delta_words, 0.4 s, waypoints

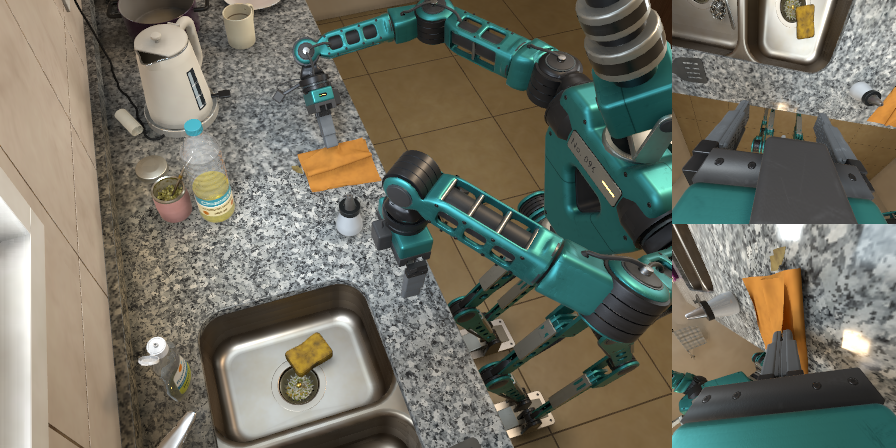R -20 993 928, 26 70 -66, -24 71 66, 2. L 94 793 479, 0 100 0, -29 0 96, 94. Camera 1929, -1 82 57, 100 1 0

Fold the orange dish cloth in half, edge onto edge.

R right 5 up 6 near 11 tipaway 5 cw 1 tipleft 2 close 2
